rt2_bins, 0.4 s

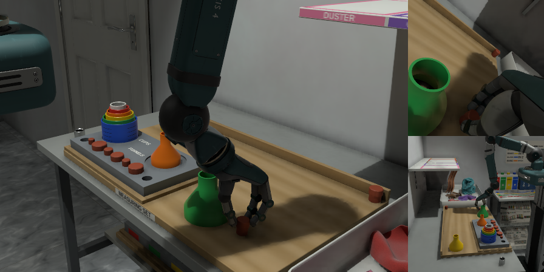R 436 -112 52, -1 0 -100, 95 -32 -1, 18, tips 15 30 124, 21 62 125, 4 64 126. Base. Camera -62 -587 477, 61 71 -37, 76 -65 1

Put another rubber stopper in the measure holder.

0 127 128 152 128 128 128 247 128 127 129 128 128 128 128 127 127 128 128 128
